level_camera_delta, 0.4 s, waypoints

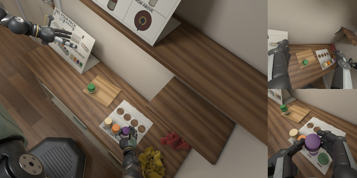R 122 959 269, -4 59 81, 100 -1 5, 41, tips 0 -29 144, 23 21 145, 0 30 147, -23 32 147. L -219 695 662, 87 46 20, 41 -42 -81, 126, tips 0 76 145, 23 -74 147, 0 -74 147, -23 -74 147. Base. Camera 1105, 15 86 50, 98 -17 0

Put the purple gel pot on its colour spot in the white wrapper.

R503543490500500500486t500513497i500501500m500490498r500488498 L500500501500501500500 B500500500
